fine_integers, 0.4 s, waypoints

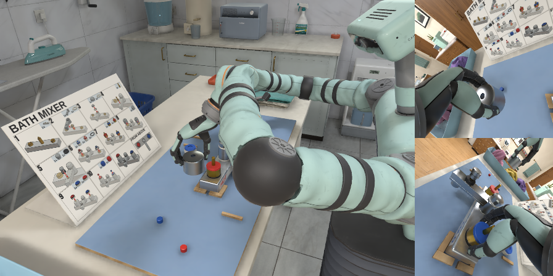R 547 -91 75, 0 0 -100, 17 99 0, 50, tips 12 8 105, 20 71 106, 5 71 105. L 547 216 185, 0 0 -100, -79 -61 0, 43, tips 13 -12 105, 20 -66 105, 5 -69 105. Base. Camera 264 759 587, 36 -79 -50, -92 -40 -3
54715,-9144,7516,-2651,-31271,-30,5025,1240,784,10467,1974,7054,10557,523,7084,10520,54697,21649,18464,-28183,13834,-4,4330,1269,-1151,10460,1950,-6631,10513,537,-6853,10488,0,0,0

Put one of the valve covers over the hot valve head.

54768,-9182,7597,8658,-30126,-5,5089,1261,757,10466,1970,7099,10555,520,7022,10515,54726,21645,18480,-28165,13763,45,2922,1326,-2758,10244,1882,-5927,10448,542,-6005,10311,16,20,10
